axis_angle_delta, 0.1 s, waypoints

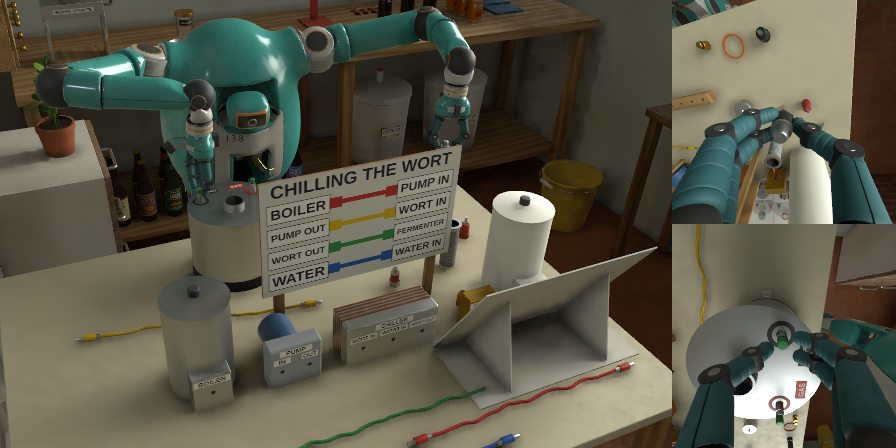R 343 -190 1011, -5 -5 -100, -99 -9 6, 21, tips 0 -20 146, 12 18 147, -12 18 146. L 401 455 1020, 5 -8 -100, 26 96 -7, 11, tips 0 15 145, 12 -14 146, -12 -12 146. Base. Camera 1815 -509 1877, -76 35 -55, 40 91 2

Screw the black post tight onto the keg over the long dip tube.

right position: -0.4 -0.9 3.0; rotation: 0.96 -0.29 -0.07 0.5; gripper: 2.1; thumb: 0.0 0.0 0.0; index: 0.0 0.0 0.0; middle: 0.0 0.0 0.0
left position: -0.4 -0.9 2.0; gripper: 0.0; thumb: 0.0 -1.2 -0.5; index: 0.0 1.3 -0.6; middle: 0.0 0.6 -0.2
base: 0.0 0.0 0.0
